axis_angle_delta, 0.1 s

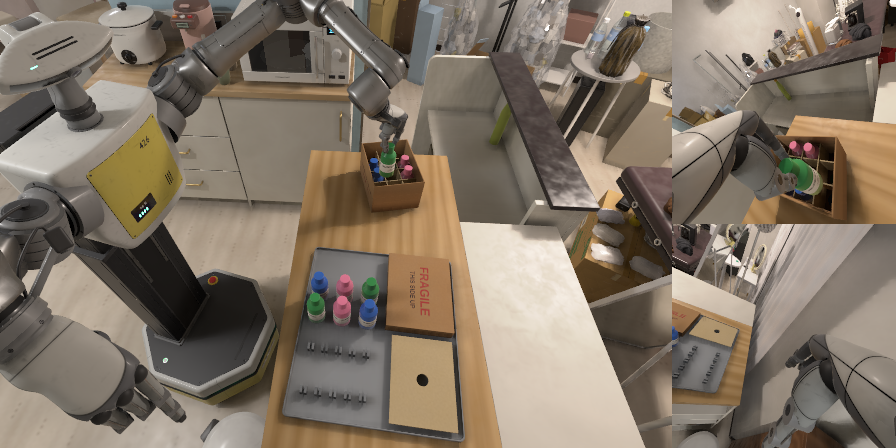R 474 -407 430, 0 0 -100, 98 -20 0, 71, tips 9 -10 133, 17 108 136, 6 47 81, -11 43 72. L 641 370 244, -1 -1 -100, -42 -91 1, 10, tips 15 -31 134, 16 -67 136, 7 -48 68, -11 -46 60. Base. Camera 737 -447 900, -19 59 -78, 95 30 0

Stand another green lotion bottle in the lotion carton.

right position: 0.0 0.0 0.0; gripper: 7.2; thumb: 0.0 0.0 0.0; index: 0.0 0.5 -0.1; middle: 0.0 0.0 0.1; ring: 0.0 0.0 0.0
left position: 1.1 4.0 0.0; rotation: 0.52 -0.85 0.00 0.5; gripper: 0.0; thumb: 0.2 -1.5 -0.4; index: 0.2 1.4 -0.4; middle: 0.0 0.0 0.0; ring: 0.0 0.1 0.1
base: 0.0 0.0 0.0
